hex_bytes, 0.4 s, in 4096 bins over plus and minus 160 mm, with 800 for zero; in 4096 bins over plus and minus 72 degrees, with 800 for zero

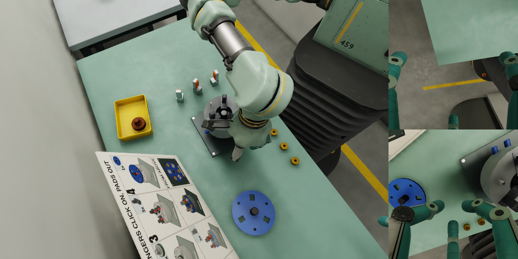R 92 552 215, 0 100 -2, 51 2 86, 32, tips 0 -24 146, 20 12 146, -21 12 146. L 387 472 -29, 0 100 0, -73 0 69, 142, tips 0 82 147, 71 -41 147, -71 -41 147. Base. Camera 689, -6 90 43, 100 6 0

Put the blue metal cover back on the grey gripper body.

5654BB9B07E77FD652C6A8008008008008008008008008007FF7FA801800800800000800800800800800800800800800800800800
